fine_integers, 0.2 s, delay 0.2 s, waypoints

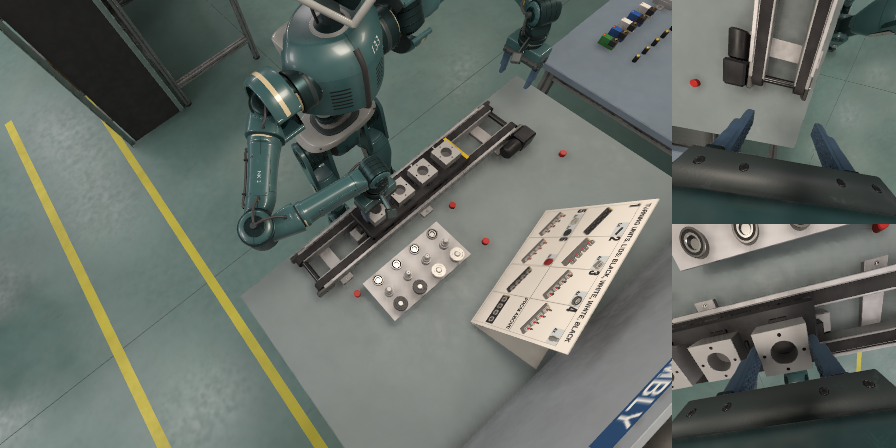R 344 -143 1002, 0 -1 -100, 0 -100 1, 64. L 320 430 1071, 0 0 -100, -100 0 0, 80. Base. Camera 682 -409 1943, -37 15 -92, 62 77 -13
34380,-14339,100206,31335,67,-13,6377,32010,43015,107078,-22193,22221,-28,7983,0,0,0

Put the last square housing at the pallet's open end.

34098,-13941,100144,31359,75,-21,5100,31927,43064,107116,-22191,22220,-36,7983,-13,32,9
